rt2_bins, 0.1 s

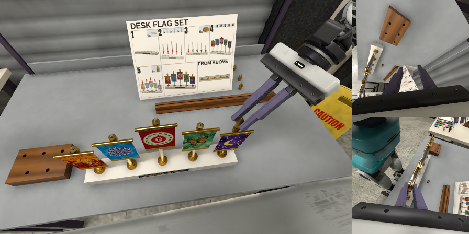R 324 -200 231, -18 62 -76, 96 28 0, 17. L 461 411 263, 42 -53 -74, 78 62 0, 51. Base. Head -10 55. Camera 141 -12 552, 56 -10 -82, -17 -99 0

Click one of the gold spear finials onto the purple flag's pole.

0 129 128 127 128 128 128 253 128 128 128 128 128 128 154 128 128 128 128 128
